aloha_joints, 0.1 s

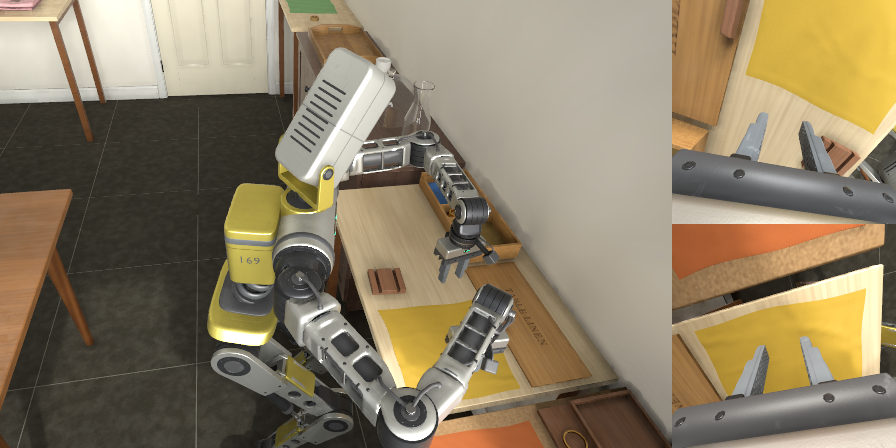R joints 87 54 -83 111 90 -95 -45, 413 -223 65, 0 0 -100, -98 -21 0, 40. L joints 95 19 -88 98 95 -93 14, 414 24 88, 0 0 -100, -90 -43 0, 40. Torso joints 280. Base. Camera 101 -802 936, 1 76 -65, 100 4 6
[1.662, 0.337, -1.540, 1.703, 1.663, -1.619, 0.240, 0.36, 1.525, 0.947, -1.450, 1.940, 1.579, -1.663, -0.793, 0.37, 0.280, 0.000, 0.000, 0.000]

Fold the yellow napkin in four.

[1.634, 0.219, -1.547, 1.689, 1.635, -1.600, 0.200, 0.36, 1.498, 0.940, -1.463, 1.921, 1.547, -1.636, -0.819, 0.37, 0.280, 0.000, 0.000, 0.000]
